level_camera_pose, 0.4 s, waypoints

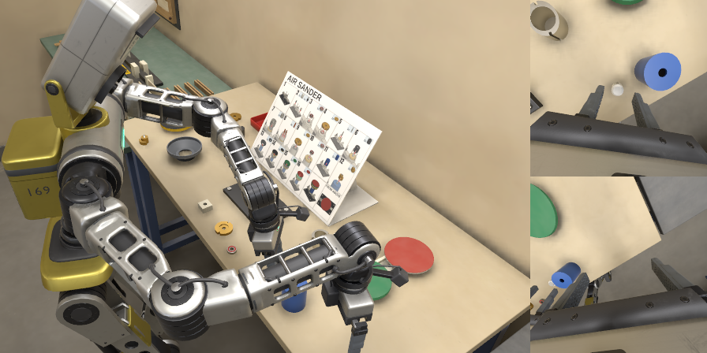R 150 772 542, 0 100 0, 22 0 -98, 110. L 31 864 777, 20 98 -4, -20 0 -98, 50. Base. Camera 934, 0 62 79, 100 0 0
R538693385500600500522500402110 L508716444520598496480500402050 B500500500

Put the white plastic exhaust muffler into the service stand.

R538693386 L508727444520598496479500402050
